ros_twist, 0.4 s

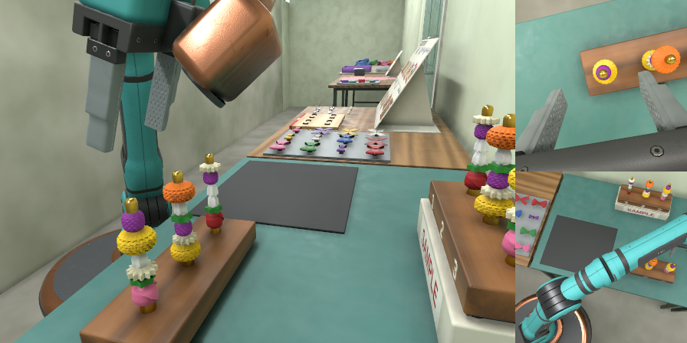R 421 -682 241, -34 5 -94, 16 99 0, 70. Camera 583 -982 301, -15 93 -32, 99 15 -4

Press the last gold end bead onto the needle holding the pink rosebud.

twist: {linear: {x: 0.014, y: -0.001, z: 0.031}, angular: {x: -0.02, y: -0.19, z: 0.00}}
gripper: {position: 0.070}
